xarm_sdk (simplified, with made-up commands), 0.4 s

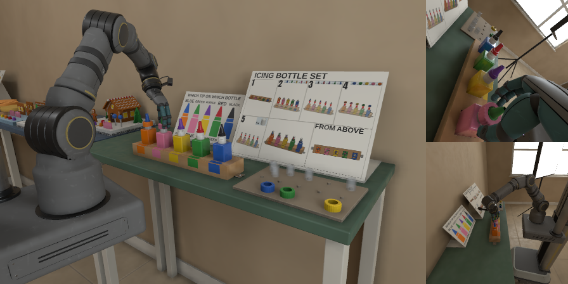R 410 189 116, 0 0 -100, -27 -96 0, 42, tips 13 12 104, 20 67 106, 5 66 105. Base. Camera -98 -661 329, 62 74 -28, 76 -65 -4
arm.set_servo_cartesian([410.5, 189.4, 116.3, -180.0, -0.1, -15.7])
arm.set_gripper_position(441)
arm.move_thumb(13.0, 12.0, 104.4)
arm.move_index(20.4, 67.0, 105.6)
arm.move_middle(5.2, 65.9, 104.7)
base.move(0.0, 0.0, 0.0)

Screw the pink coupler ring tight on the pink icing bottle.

arm.set_servo_cartesian([410.1, 189.3, 118.5, -180.0, -0.1, 36.7])
arm.set_gripper_position(444)
arm.move_thumb(13.2, 12.1, 104.4)
arm.move_index(20.4, 66.0, 105.6)
arm.move_middle(5.2, 66.0, 104.7)
base.move(0.0, -0.3, 0.0)
